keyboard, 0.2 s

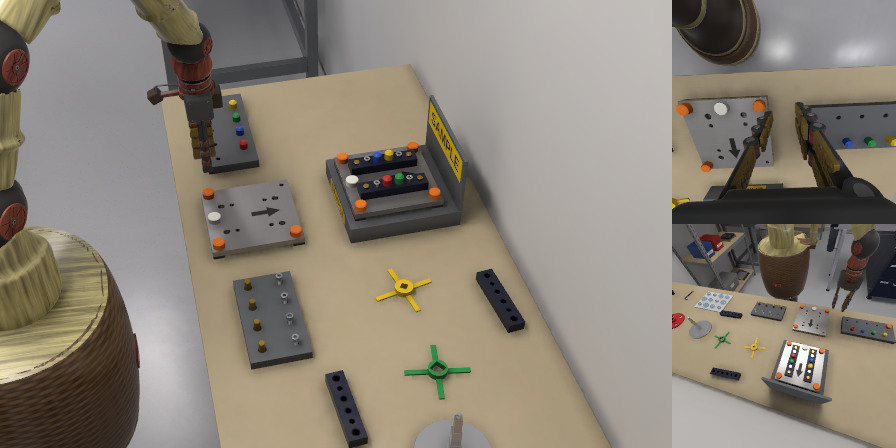R -268 1212 1457, 1 100 1, -23 -1 97, 36. Base. Camera 1298, 0 69 72, 100 0 0

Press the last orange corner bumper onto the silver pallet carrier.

> a5 r1 w47
